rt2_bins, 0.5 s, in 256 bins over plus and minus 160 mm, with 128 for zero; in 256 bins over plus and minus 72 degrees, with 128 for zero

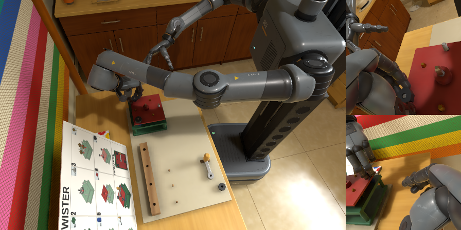R 526 -115 116, -9 80 -60, 100 9 -3, 96, tips 17 -13 122, 29 106 123, 6 107 125, -18 107 121. L 632 56 116, 0 0 -100, 64 77 0, 20, tips 17 -28 124, 25 -65 125, 6 -64 125, -14 -43 56. Base. Camera 508 615 827, -4 -55 -84, -100 4 2

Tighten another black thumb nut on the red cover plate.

0 128 128 128 128 128 128 0 128 128 128 128 128 128 128 128 128 128 128 128 128 128 128 128 128 128 171 127 134 128 129 123 128 128 122 128 128 129 131 128 128 128
